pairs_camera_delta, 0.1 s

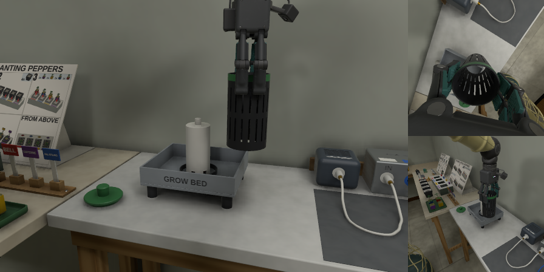R 83 -97 558, 0 96 27, -8 27 -96, 75. Camera 1099, 0 -96 -27

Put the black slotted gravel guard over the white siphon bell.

position x=-34 y=-40 z=+18 rotation rx=+0.1 ry=-0.1 rz=+0.0 grip=-8
